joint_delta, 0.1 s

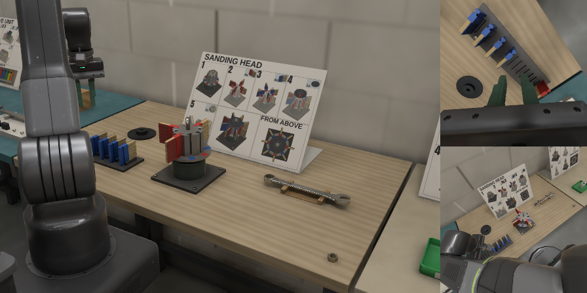R joints -47 40 77 0 63 -3, 476 347 170, 0 0 -100, -77 64 0, 23. Torso joints 477. Base. Camera -416 -582 603, 79 44 -42, 49 -87 1

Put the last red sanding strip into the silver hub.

R485524472500505605500 B500500500
